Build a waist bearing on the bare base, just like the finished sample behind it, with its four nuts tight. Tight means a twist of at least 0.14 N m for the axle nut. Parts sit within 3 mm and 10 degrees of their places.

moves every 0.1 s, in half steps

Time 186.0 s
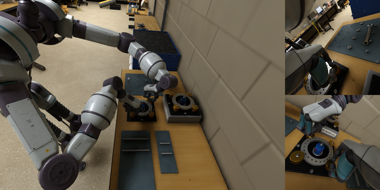C542 R501679402499600501597501475000t524543633i527570636m509556579e440641298 L530678437500600500583500444000t525458634i527431635m509444579e482602501

R502504500496514500500
L500502498502502500500
hold
R502504500498498500500t501505498i501497498 L500502498500498500500t500494498i500503499
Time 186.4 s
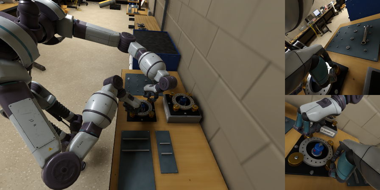C542 R501679402499600500596501472000t524543633i527570636m509556579e442642300 L530678436500600501581501442000t525458634i527431635m509444579e483602500

R502502500500494500500t499500500i500499500 L500502498500494500500t500500499i500501500e502492498
R502502500500488502500t500499500i500501500 L500502496500488500500t500501500i500499500e502490500
R502502500500482502500 L502502496500482500500
R502502502500464500500t500498500i500502500 L504502496500464500500t500502500i500498499
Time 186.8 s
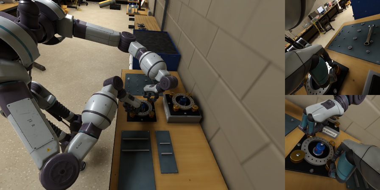C542 R501679402498600499598502483002t524542633i527571636m509556579e441641298 L530678436500600501587501451001t525459634i527430635m509444579e483601500

R502502502500436500500t500498500i500502500e482446437 L506500498498436500500t500502500i500498500
R502502500502414500500t500495500i499504500 L506502498498416500500t500505500i499496500
R504500500502404500500i499504500 L506500500500406500500t500503500i499496500e481526543
R502500500504402502500t500498500i499504500m500499502 L504502500500402502500t500501500
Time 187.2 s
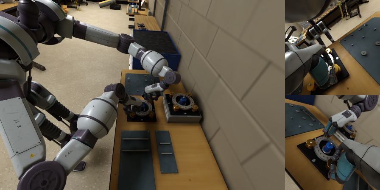C542 R502679402499600497591502542008t524537633i527575636m509556579e438629286 L531679435500600502600500508007t525462634i527425635m509444579e480605504

R504498500506408502500t500501500m500499507e497426450 L506500502498408500500t500499500i500497500m500501506
R504496502506416502500t500502500 L504500504496416500500m500502509
R504498502504420500500m500500507 L502500502496420500500t500499500m500502509e464518574
R502498502504422502500m500500507 L502500504498422500500m500500507
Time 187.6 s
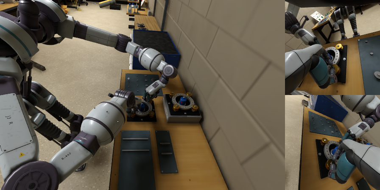C542 R502679403500600498551502586007t524539633i526577636m509555587e440616279 L532679436499600502577499563006t525461634i527423635m509447588e474610517

R502498502504424502500t500501500m500499506 L504498502498424500500m500499505
R502500502504424502500m500499504 L502502502496424500500
R502502504502422502500m500500502 L502502504496422498500e451512579
R502500506502418504500 L502500506498418498500t499499500
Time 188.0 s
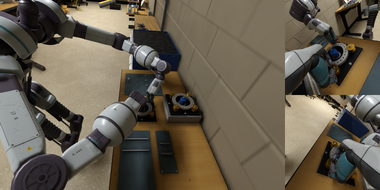C542 R503679403500600499499501600006t524540633i526577636m509554592e447612282 L532679436499600502533499594006t525461634i527423635m509446592e466613532

R500498506500414504500 L502498506498414498500
R498498504500414504500 L500500504498414498500m500500501
R498498504500416502500 L498500504498418498500
R500498504500418502500e560500566 L498500502498420496500e451522545
